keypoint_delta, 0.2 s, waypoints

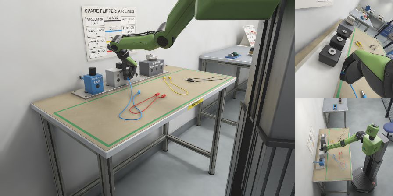R -122 336 1178, -17 98 -3, 73 14 67, 5, tips 14 37 124, 23 58 126, 6 57 125, -10 44 56. Base. Camera 1245, 0 37 93, 100 1 0

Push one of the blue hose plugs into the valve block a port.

R505501495504502508496499501t504527488i497485494m499486493r500500500 B500500501
